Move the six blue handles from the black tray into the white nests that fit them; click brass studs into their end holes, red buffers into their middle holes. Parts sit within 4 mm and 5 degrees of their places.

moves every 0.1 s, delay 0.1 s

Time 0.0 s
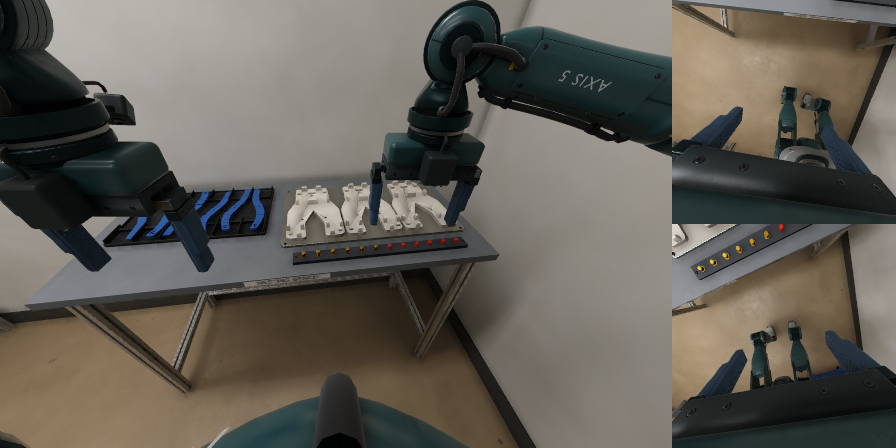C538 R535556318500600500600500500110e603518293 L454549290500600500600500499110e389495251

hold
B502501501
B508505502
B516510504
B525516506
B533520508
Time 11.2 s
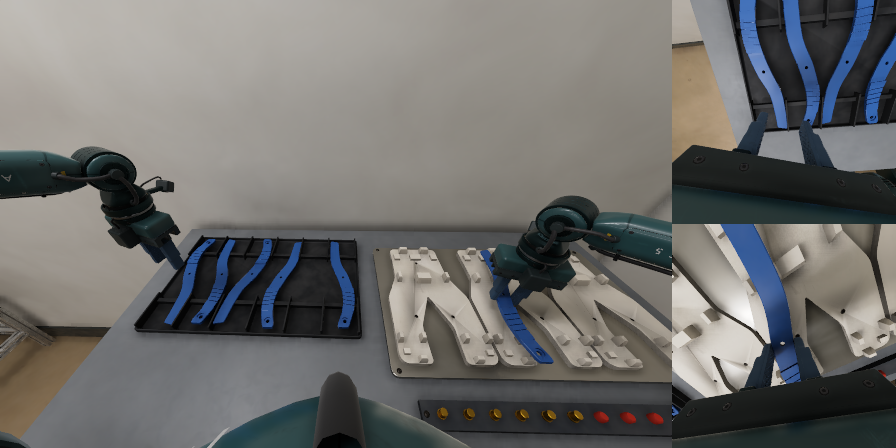C538 R596609319500600499595500468029e636541257 L415593331501600501594500467045e383516264

L488493497502493498500e494499487
L487492497502492497500e495498486
Re500497500 L486491497503491497500e494500484
L485492496503490497500e492503482
L485492495503490495500e492504481
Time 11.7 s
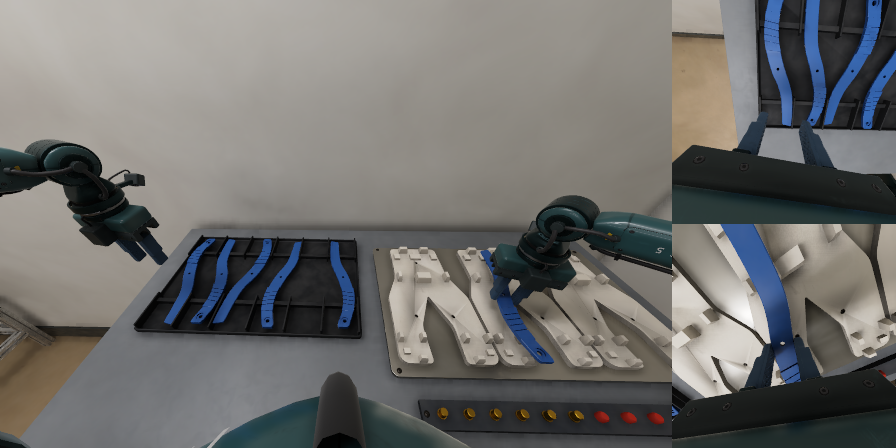C538 R596609319500600499595500468029e636541257 L407588329505600507598497480045e380516257

L486493494503489494500e492505480
L488493494503488493500e491509479
L490494494503488492500e491512479
L492496494503489491500e492515480
L495497495503489490500e493517482
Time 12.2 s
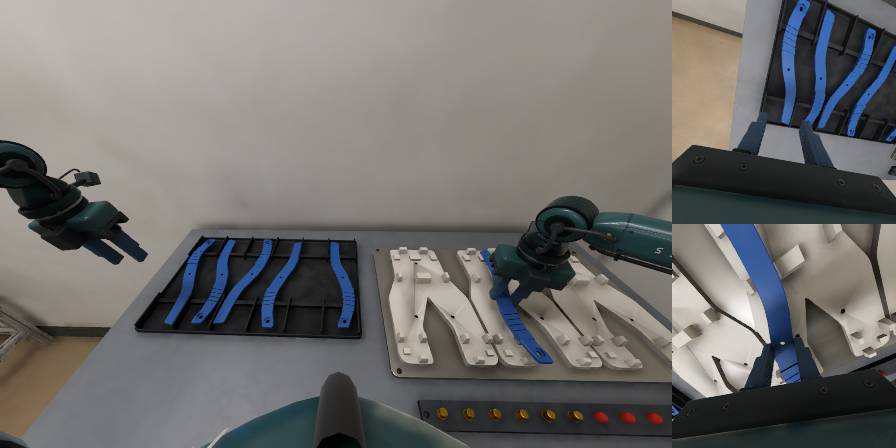C538 R596610319500600499595500468029e636540257 L400584326515598515599484501045e375521246

L499498496502489489500e493521483
L503500498502490488500e494523487
L506502499502492487500e495525489
L509505501502493487500e496528491
L512508502501495488500e497528497
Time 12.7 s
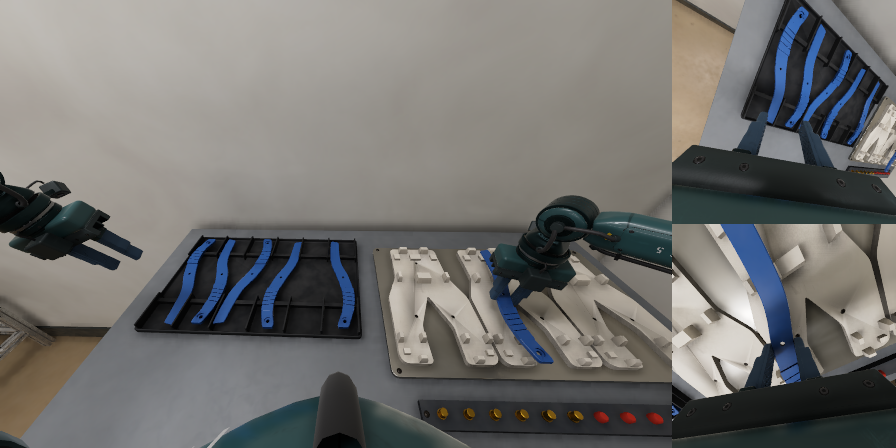C538 R596609319500600499595500468029e636540257 L400584324533591524591462518045e371532237

L514512503500497489500e500529502
L517516504499499490500e500529506
L520519506498501491500e502528510
L524520508497504493500e504528516
L527522508497506495500e506526520
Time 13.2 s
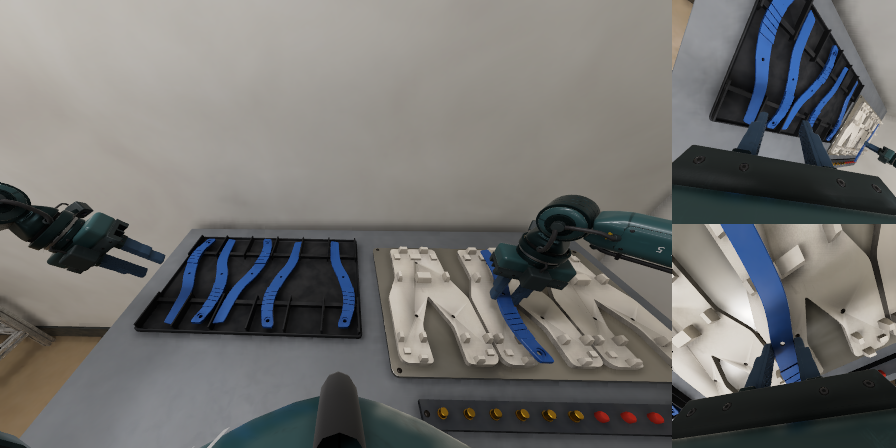C538 R596609319500600499595500468029e636540257 L409592326549584524581446521045e371548239

L531520509497507497500e508523524
L533518510497509499500e509518526
L535515510498510500500e511514530
L536513510499511501500e512509532
L536510510499512503500e513504533
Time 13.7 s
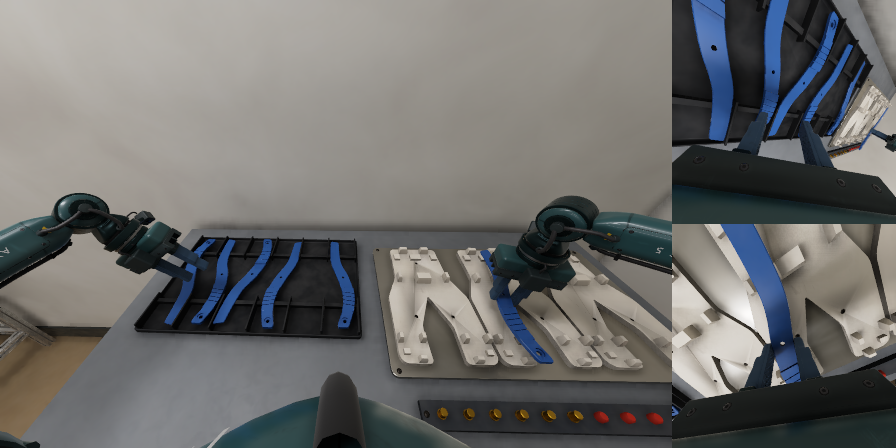C538 R596609319500600499595500468029e636540257 L426602331555583511582444512045e376560252

L534507509499512505500e514500533
L532505509500512506500e515496533
L528503509501512508500e515492531
L524501509501512509500e515488530
L520499508501511510500e516485529
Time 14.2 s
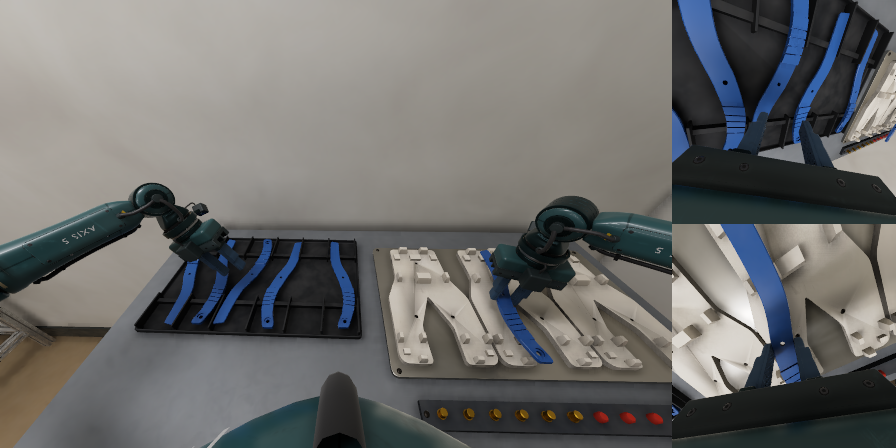C538 R596609319500600499595500468029e636540257 L444606337545589497589455491045e385557273

L516498508502510511500e515483525
L513497508503509511500e515481523
L508496508503508511500e515480521
L505494509503507512500e515480519
L502494509503506511500e513480515
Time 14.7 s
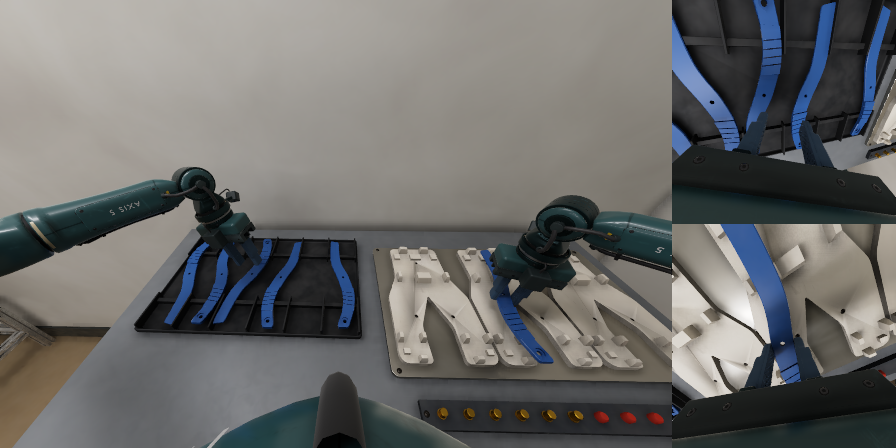C538 R596609319500600499595500468029e636540257 L450604341527596495593472476045e391550283

L500494508503506511500e512480513
L498493508503505510500e512482511
Re499499500 L497493508503504509500e510483509
L497493507502503508500e509485507
L497494506502502507500e508488506
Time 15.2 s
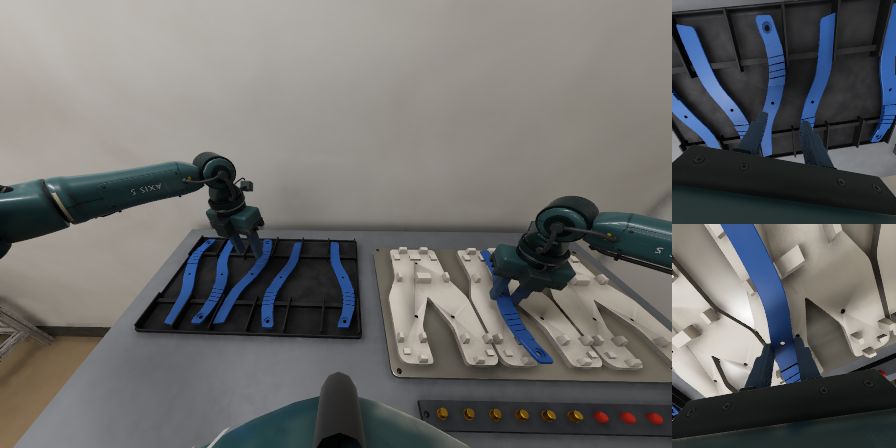C538 R596610319500600499595500468029e636540257 L450601346509600498594491466045e398540290

L497495505502502506500e506490504
L497495503502502505500e504491502
L498497502501501503500e503493501
Le502496501
hold
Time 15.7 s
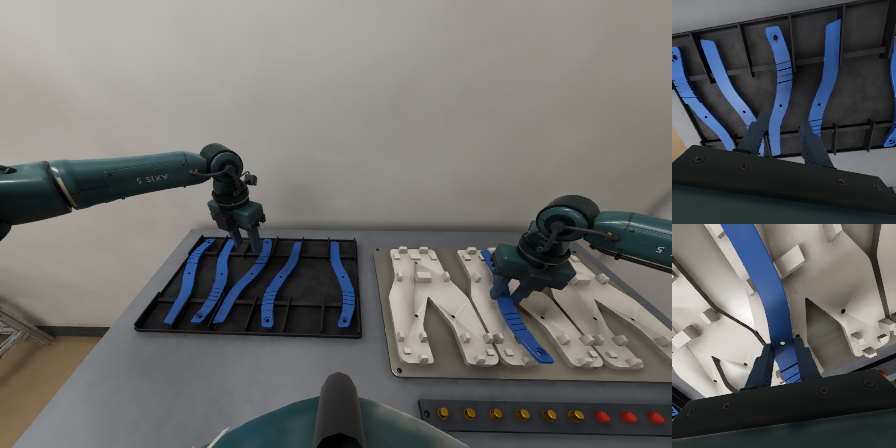C538 R596609319500600499595500468029e636540257 L449598348500600500593500463045e401534292

hold
hold
hold
L499506500
L498513500
L497525499500499500500
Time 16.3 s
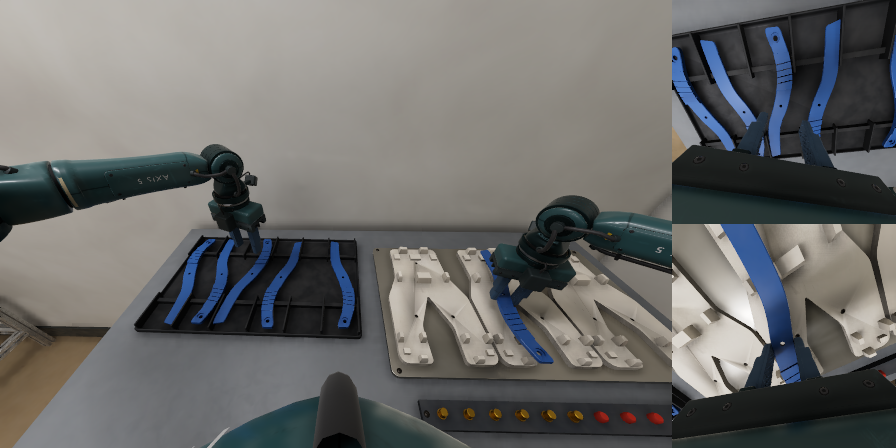C538 R596609319500600499595500468029e636540257 L449599348500600500593500463045e401534292

L497536499
L498541500500499500500
L500539500
L500529500
L500518500
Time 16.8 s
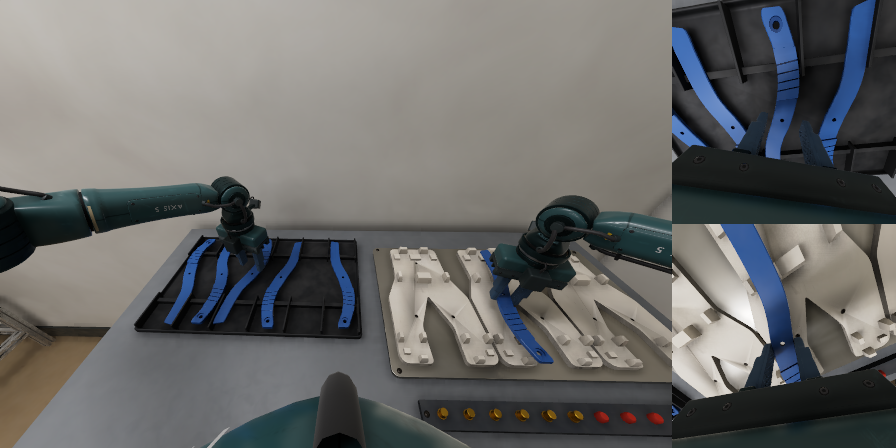C538 R596609319500600499595500468029e636540257 L448617348500600500594500465045e402542293

L500508500
hold
hold
L500500500500500500467
hold
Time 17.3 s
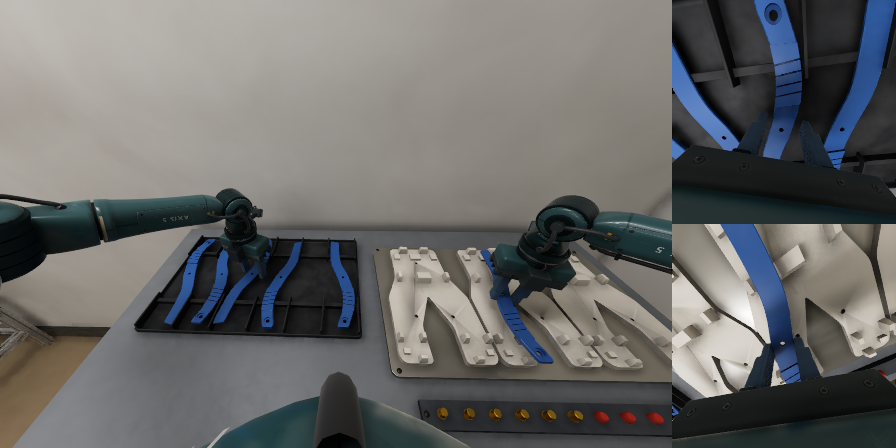C538 R596609319500600499595500468029e636540257 L448622348500600500594500465044e402545294

hold
hold
hold
hold
L500494500
L500487500
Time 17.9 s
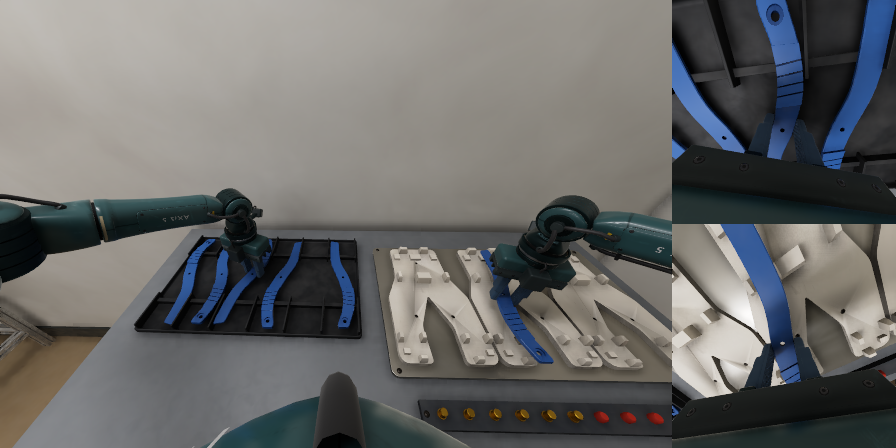C538 R596609319500600499595500468029e636540257 L448622347500600500594500465029e402545294

L500476500
L501470499500498500500
L507474498500492500500
L516482496500485500500
L528491494500475500500
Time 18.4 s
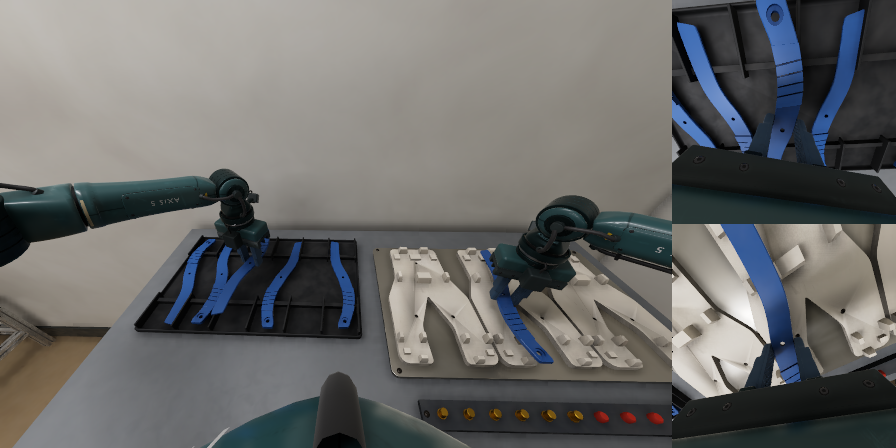C538 R596609319500600499595500468029e636540257 L450610347500600500596500473029e401540293

L536498492501467500500e518494512
L541501491501463501500
L542500490500461500500
L543499490501459499500
L543500490501459500500
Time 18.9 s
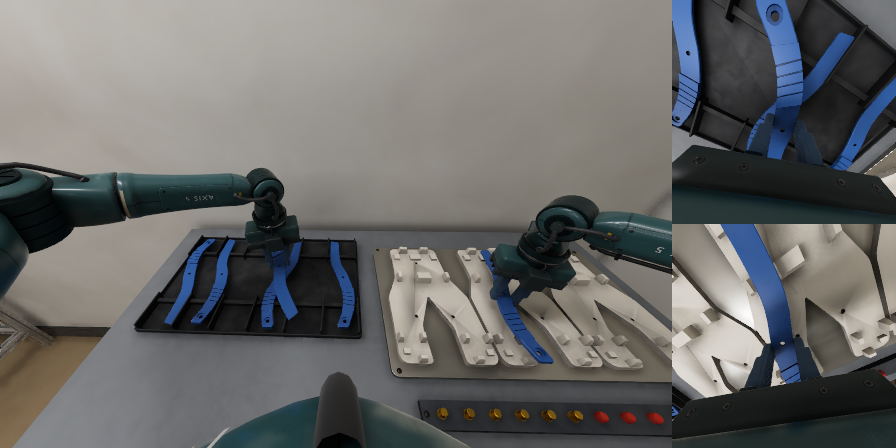C538 R596609319500600499595500468029e636540257 L473609342500600500590500543029e414537301

L543500490501460500500
R501500500500501500500 L543500490501459499500
L542500490501459499500
L542500490501460500500e534497509
R500500499 L543500490501460500500e537497508
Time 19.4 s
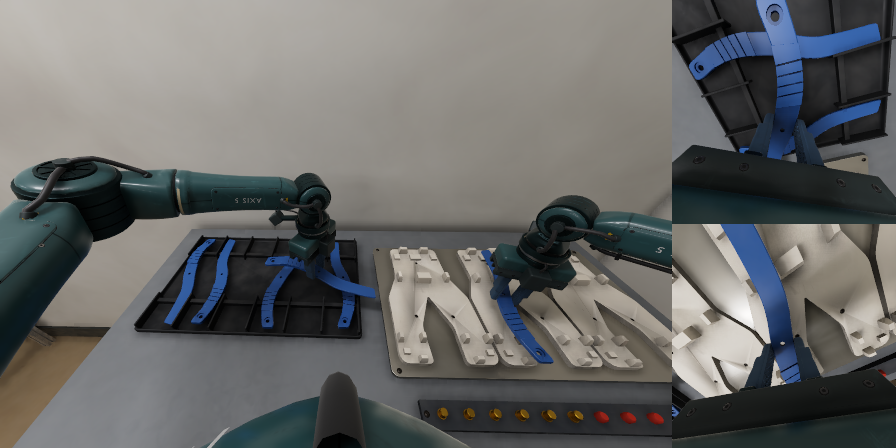C538 R596609319500600499594500467029e636540257 L496609337500600500537500593029e431537307

L543500490501459499500e536499506
L542500490501460499500
L542500490501460500500
L543500490501459500500
L543500490501459499500
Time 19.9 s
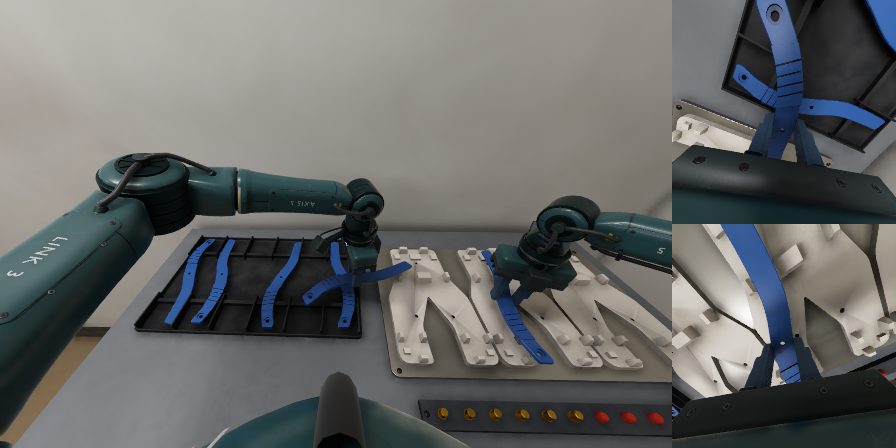C538 R596609319500600499594500467029e636540257 L517609333500600500469500595029e447537309

L542500490501460499500
L542500490501460499500
L540499491501463500500
L536499492501467500500
L526500494501475499500
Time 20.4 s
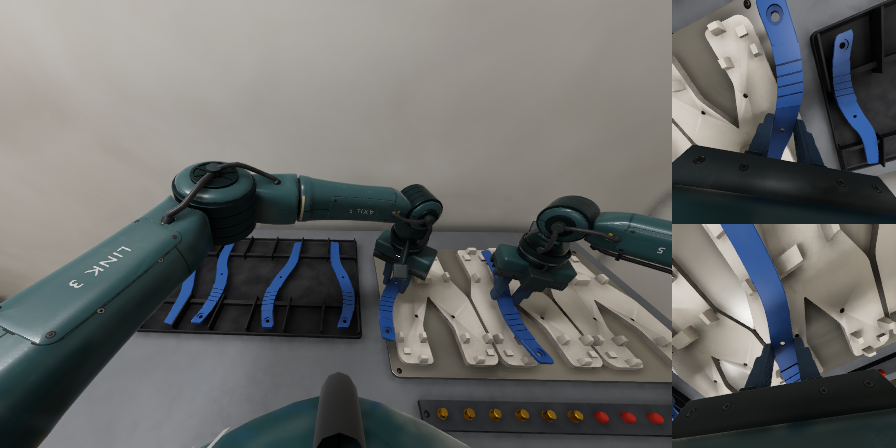C538 R596609319500600499594500467029e636540257 L540609328500600500414500551029e469539306

L516500496500485499500
L507500499500493500500
L502500500500498500500
L500500500
hold
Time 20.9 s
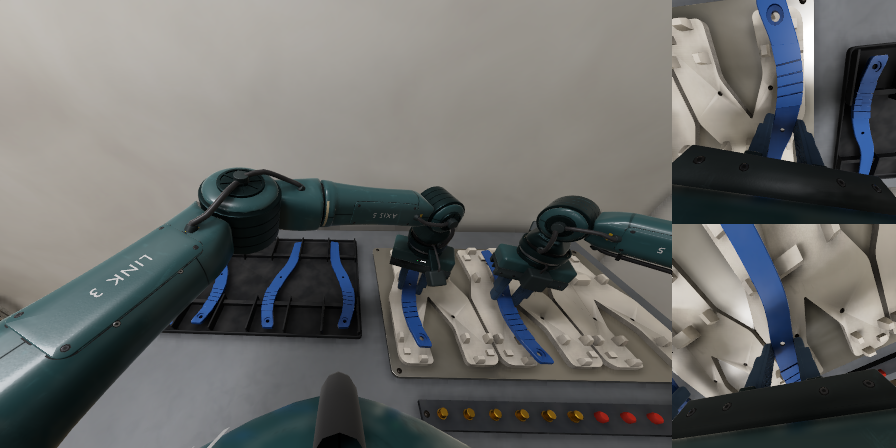C538 R596609319500600499594500467029e636540257 L546609327500600500405500533029e477540303

hold
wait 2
R501503505501500500500 L500502501500499500500
R501508511501499500500 L500506503
R501513516 L500511504500499500500
R501517517501499500500 L500514505500499500500
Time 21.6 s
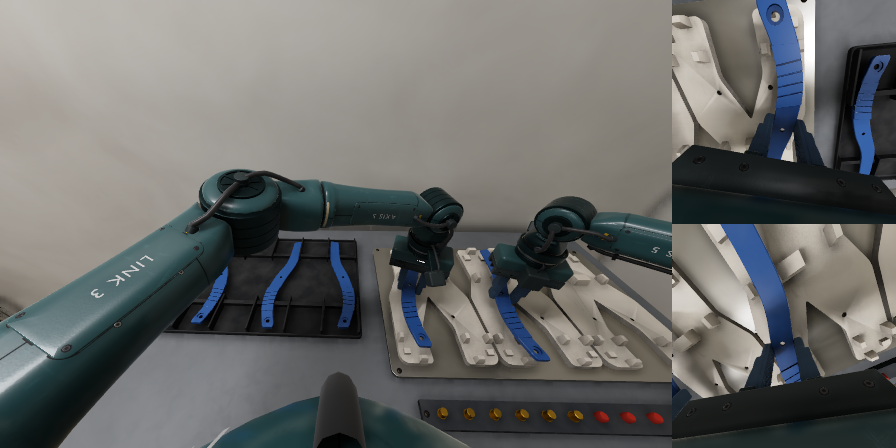C538 R596611321500600500595500468029e635540259 L546610327500600500405500532029e477540303

R501516512501499500500 L500514503
R501514505 L500512501
R500511501 L500510500
R500510500 L500510500
R500508500 L500508500
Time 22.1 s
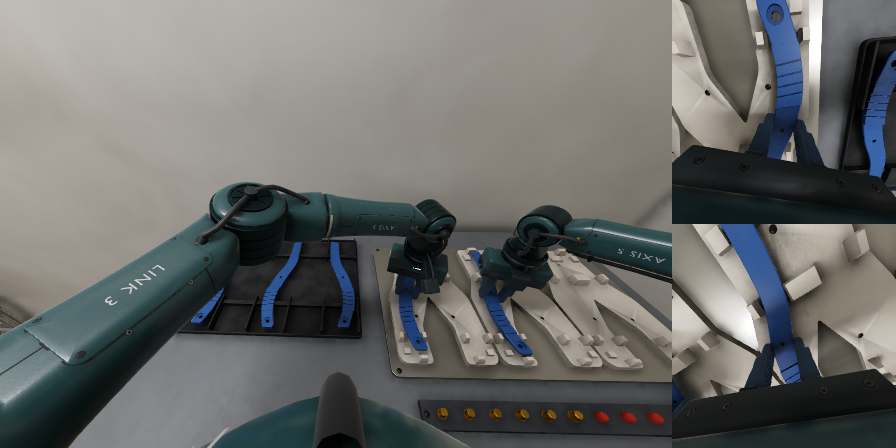C538 R597619326500600500595501469029e633542263 L546617328500600500405500531029e478544303

R500505500 L500505500
hold
hold
hold
R501502500500499500516 L500500501500499500516
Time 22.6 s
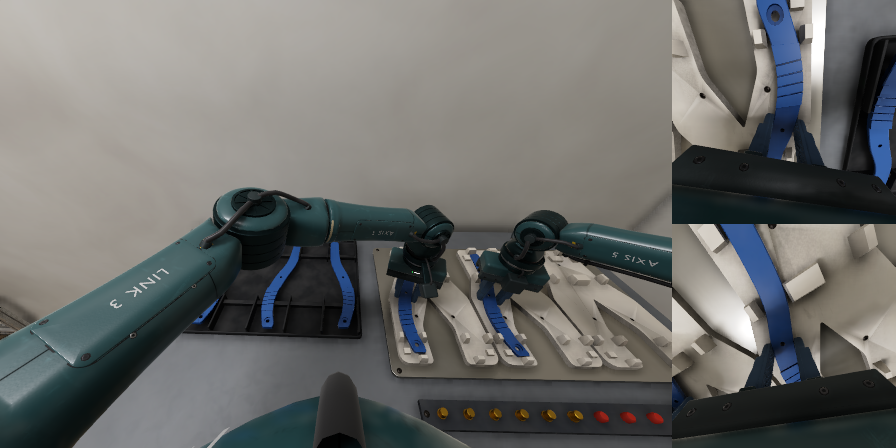C538 R597621326500600501595500468029e633543264 L546619328500600500405500531029e478546303

hold
hold
hold
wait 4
L501500499
hold
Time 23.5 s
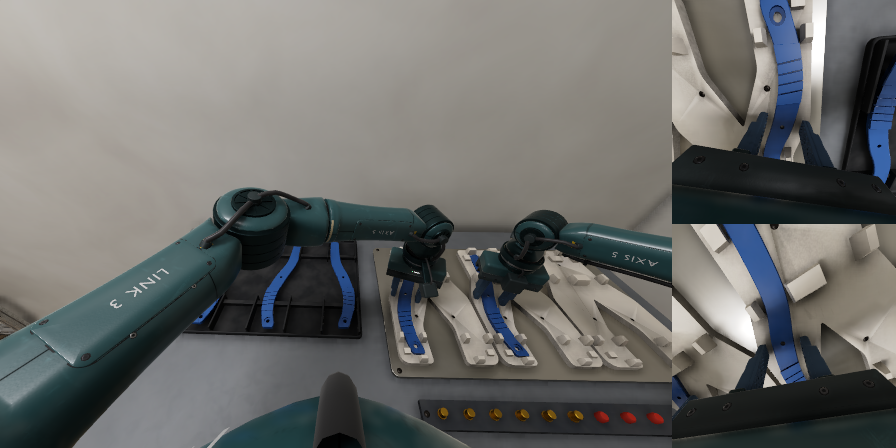C538 R597621326500600501595500469045e633543264 L546619329500600500405500530045e479546303

hold
hold
R501497499 L501495500
R501490499 L500489500
R499480500 L499481500
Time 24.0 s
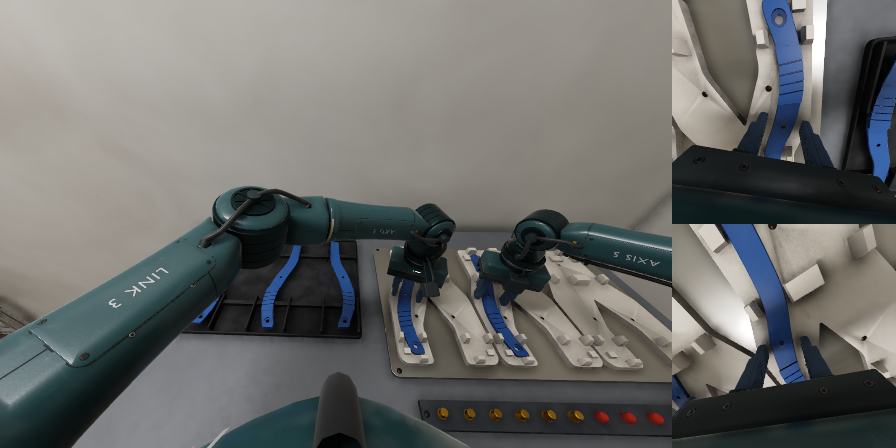C538 R597620326500600500595500469045e633543264 L546618328500600500405500530045e478545303

R497473500 L497476501
R491477501500501500500 L490478505500499501500
R483485503 L482485508500498501500
R471493505499502500500 L469493513500496500500
R462497506500503500500 L459498518500495500500
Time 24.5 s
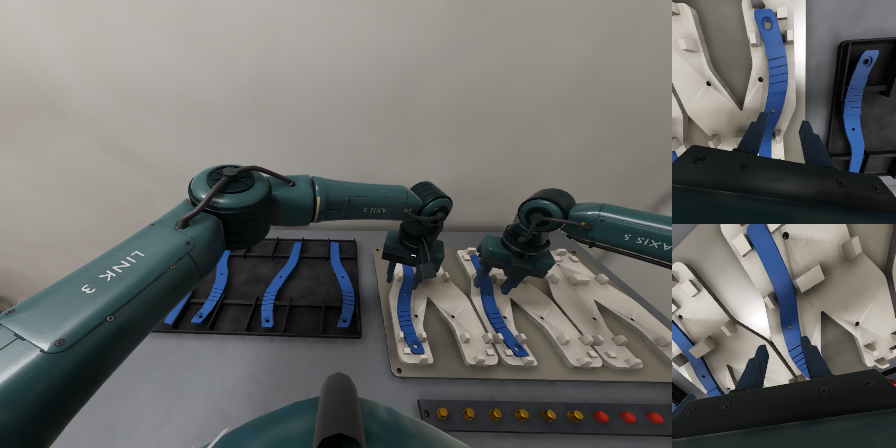C538 R591609327500600501595500468045e633540264 L540608331500600500404500529045e474539305

R457500506500503500500 L454500520499495500500
R455500506500503500500e480496531 L452500520499494500500
R455500506500503500500 L452500521500494500500
R454500507500503500500 L451501521500494500500
R455501506500503500500 L452501520500494500500
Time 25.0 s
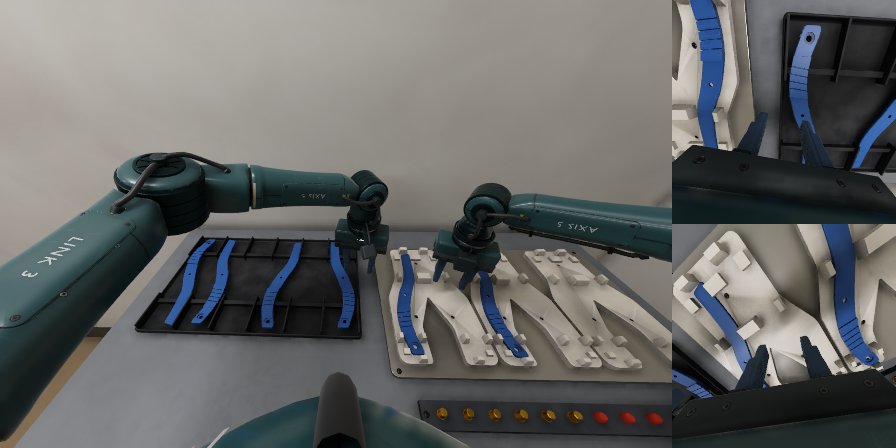C538 R568610330501600501593500463045e624540279 L515608341500600500402500518045e452537309

R456500506500503501500 L452500521500494500500
R455500507500503501500 L452499521500494501500
R455500507500503500500e468497526 L452499520499494501500
R455500506 L452500521500495500500e472496494
R455499506501502500500 L451500521500494500500e474499494
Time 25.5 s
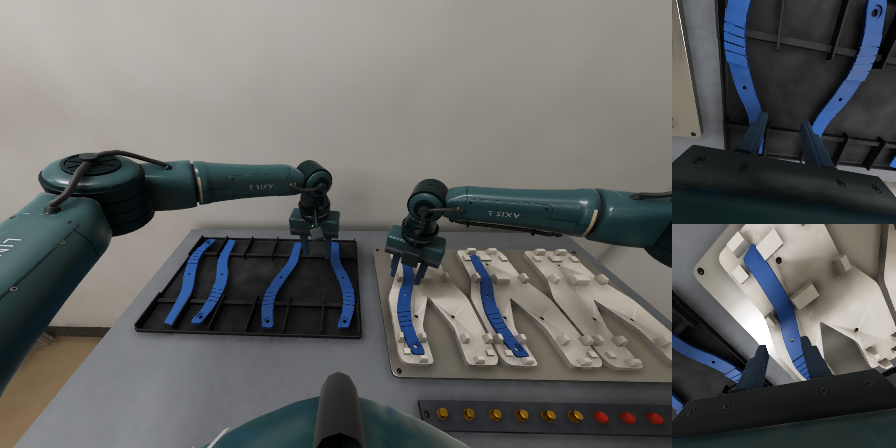C538 R543609333501600500590500457045e608539294 L488608352500600500400500507045e433536307

R455500506500503501500 L452499520500494500500e476502494
R455500507500503501500 L452501520500494500500e480502495
R456500507500503500500 L453500521500494500500
R456500506501503500500 L453499521500494500500
R458500506501503500500 L455500519500495500500
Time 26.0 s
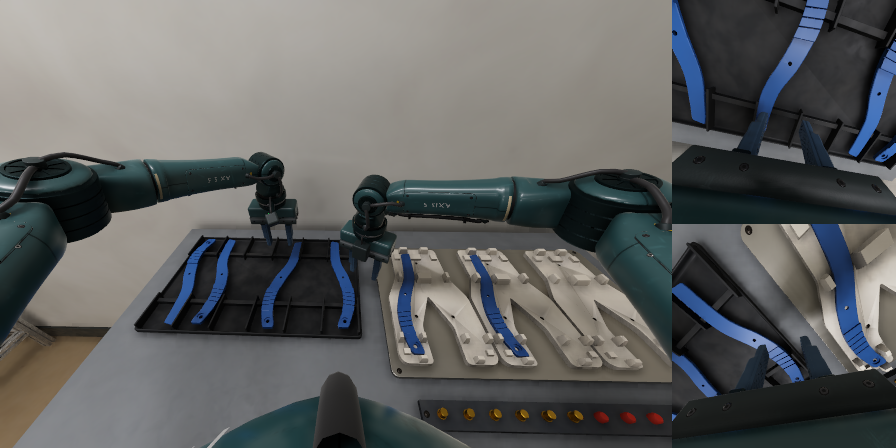C538 R517609337501600500588500452045e584540306 L459607364500600500400500495045e419537303

R462500505500503501500 L460500517500495500500
R473500504 L471500513
R483500503 L483500508500498501500
R492500501 L493500503
R498500500 L498500501
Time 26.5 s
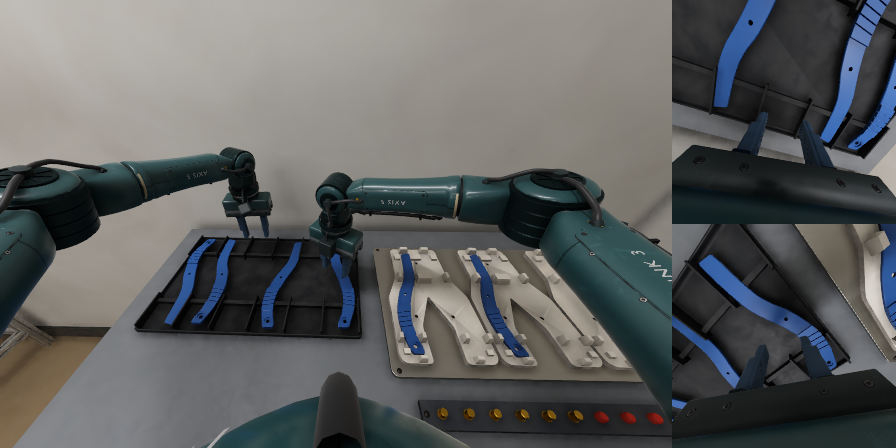C538 R504609338500600500587500450045e572542308 L446608369500600500401500489045e417538302

hold
hold
B500500501
B500505511
B501512528
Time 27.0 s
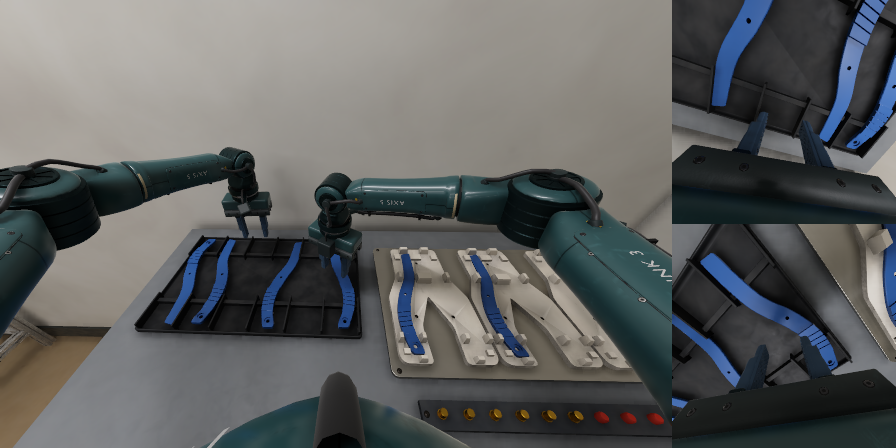C538 R503609338500600500587500450045e572542308 L445608369500600500401500489045e417538302

B501520545
R497500500500500499500 B501524554
B502524553
B502518542
B501510524
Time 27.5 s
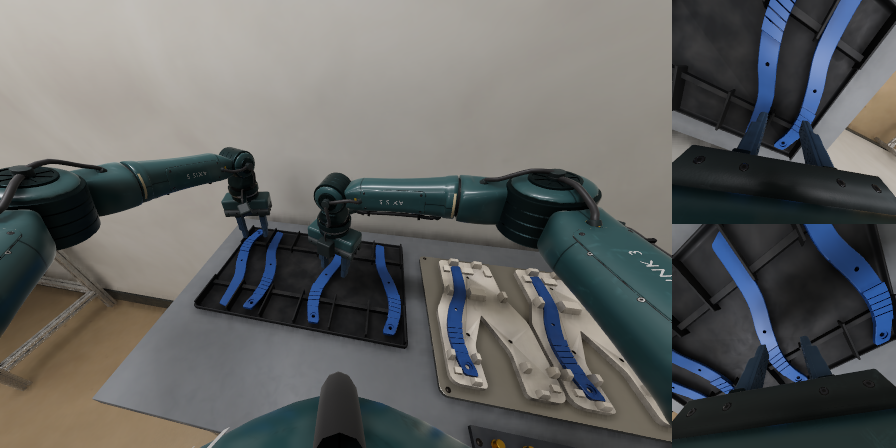C538 R504609338500600500587500450045e575542307 L446608369500600500401500489045e420538303

L503499500500500500500
L502499499
hold
hold
hold
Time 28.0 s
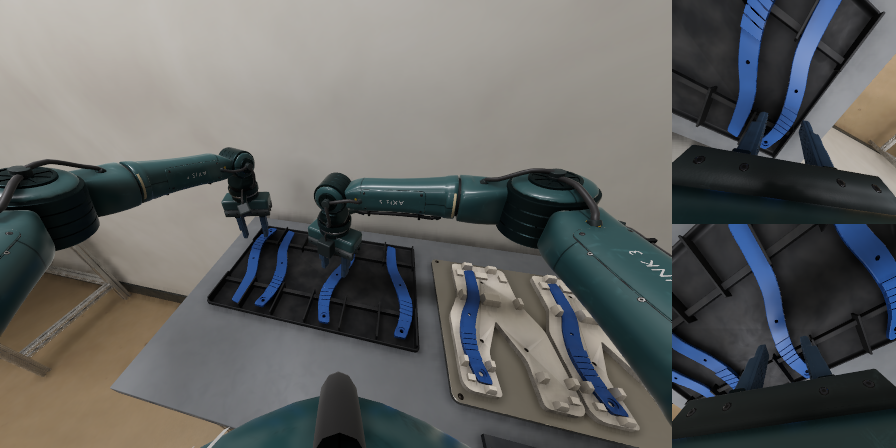C538 R503609338500600500586500450045e571541308 L445608369500600500401500489045e417538302

hold
hold
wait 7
R500503503 L498504496
R501508506 L496509491
R501515508 L494517487
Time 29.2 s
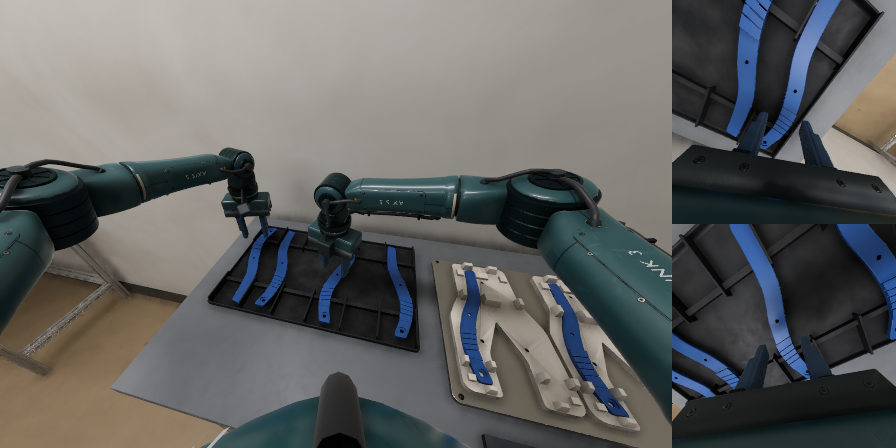C538 R503610339500600500586500450045e571542308 L445608369500600500401500489045e416539302

R501521510500499500500 L494523485
R501524507 L496527489
R501523503 L498525495
R501517501 L500519498
R500510501 L500512499
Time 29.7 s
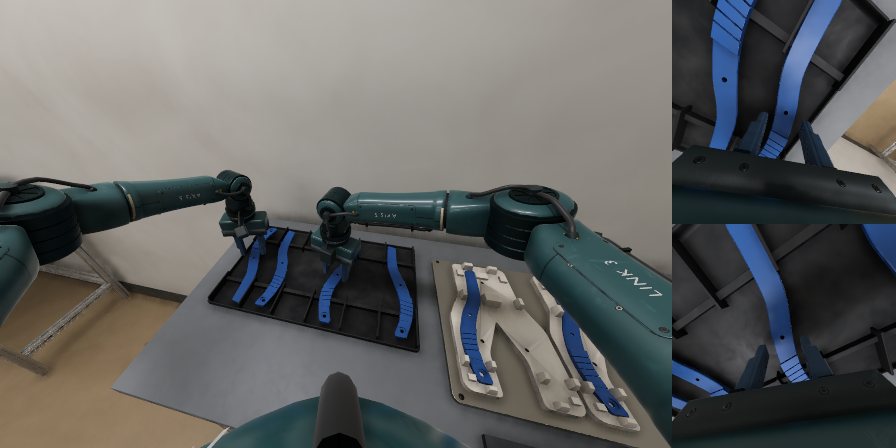C538 R504620342500600500587500451045e569548308 L443620363500600500401500489045e411543299

R500504501
R500502500 L500502500
hold
R500500500500500500467 L500500500500500500467
hold
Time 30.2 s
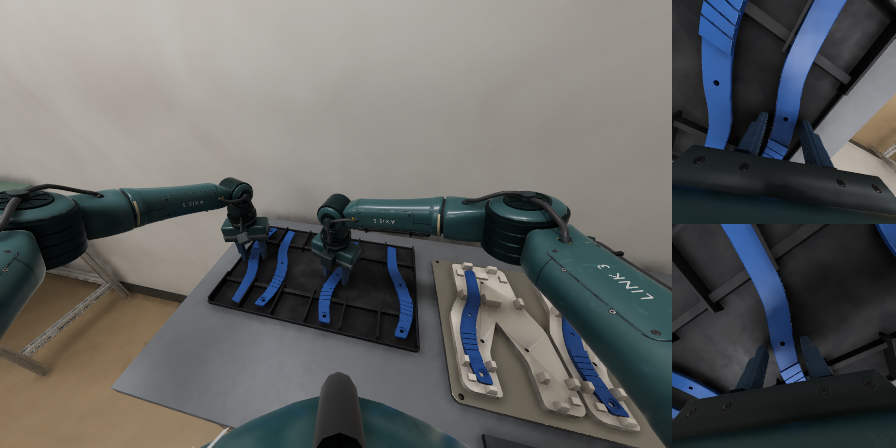C538 R504623343500600500587500451045e568549308 L443623363500600500401500489045e411545299

hold
hold
hold
hold
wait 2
R500494499 L500494500
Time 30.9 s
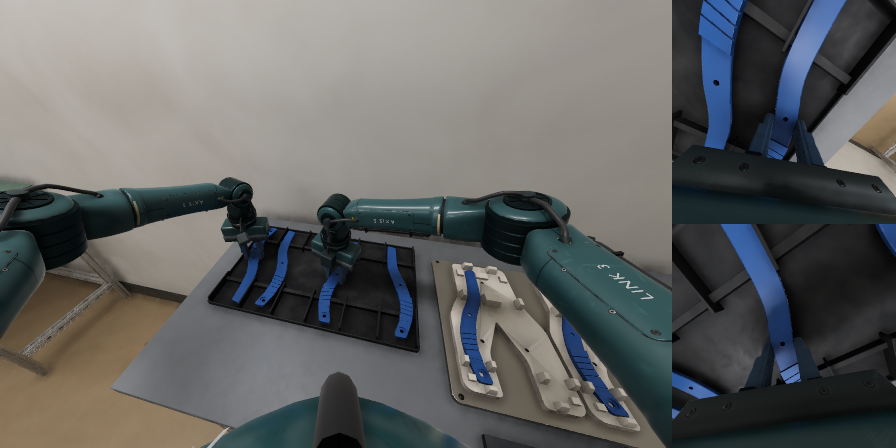C538 R504623343500600500587500451029e568549308 L443623363500600500401500489029e411545299

R500486499 L500486500
R501476500 L501475500
R502470500 L502468499500502500500
R510473498 L509472496500508500500
R520482495500499500500 L517482492500515500500
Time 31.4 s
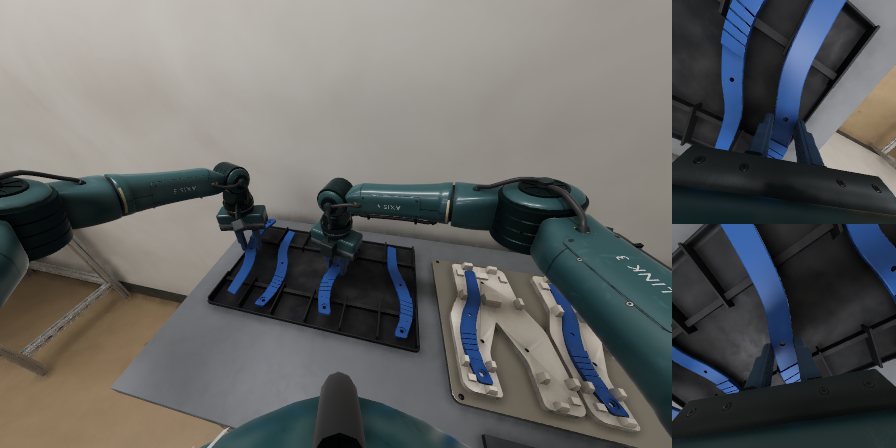C538 R505613342500600500587500451029e570544308 L444612362500600500400500492029e410540299

R534492493500498500500 L530491487499525500500
R545498490499497500500 L540497482499534500500
R550500489499497500500 L545500480500539500500
R552500488500498500500 L547500479500541500500e517495508
R553500488500498499500 L547500479499541500500
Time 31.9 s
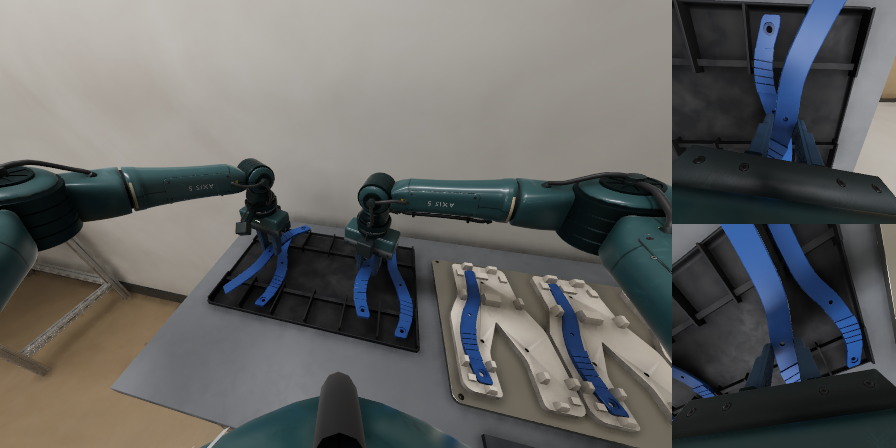C538 R526609338500600500589500454029e589541304 L463609354500600500412500547029e413537300

R553500488499497499500 L547500479499541500500
R553500488499497500500 L548501478499541500500
R553500488500497500500e539497470 L547500479499540500500
R553500488500497500500e537496467 L547500479499540499500
R552500489500497499500e532497467 L547500479500540499500
